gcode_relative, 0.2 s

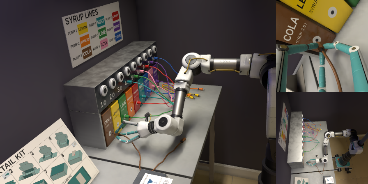R 745 110 939, 93 -2 -36, -36 0 -93, 11, tips 0 -17 197, 9 4 198, -7 5 198. Base. Camera 128 1101 1681, 40 -82 -41, -91 -39 -10

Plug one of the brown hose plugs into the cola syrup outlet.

G91 G1 X5.6 Y-0.5 Z-1.8 A-0.2 B1.5 C0.0 S25.9
